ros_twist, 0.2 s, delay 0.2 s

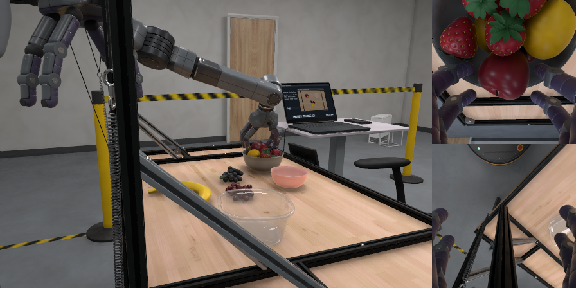R 452 31 348, 0 0 -100, 0 100 0, 151, tips 22 -87 176, 22 87 176, -22 87 176, -22 -87 176. L 448 880 82, -25 28 -93, -76 -65 0, 84, tips 22 52 176, 22 -51 176, -22 -51 176, -22 51 176. Camera 858 -335 374, -44 87 -22, 90 44 -1

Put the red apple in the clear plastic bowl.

right_twist: {linear: {x: 0.000, y: 0.000, z: 0.000}, angular: {x: 0.00, y: 0.00, z: 0.00}}
right_gripper: {position: 0.151}
right_thumb: {thumb_x: 0.000, thumb_y: 0.000, thumb_z: 0.000}
right_index: {index_x: 0.000, index_y: 0.000, index_z: 0.000}
right_middle: {middle_x: 0.000, middle_y: 0.000, middle_z: 0.000}
right_ring: {ring_x: 0.000, ring_y: 0.000, ring_z: 0.000}
left_twist: {linear: {x: 0.000, y: 0.000, z: 0.000}, angular: {x: 0.00, y: 0.00, z: 0.00}}
left_gripper: {position: 0.074}
left_thumb: {thumb_x: 0.000, thumb_y: -0.026, thumb_z: 0.000}
left_index: {index_x: 0.000, index_y: 0.028, index_z: 0.004}
left_middle: {middle_x: 0.000, middle_y: 0.027, middle_z: 0.004}
left_ring: {ring_x: 0.000, ring_y: -0.028, ring_z: 0.004}
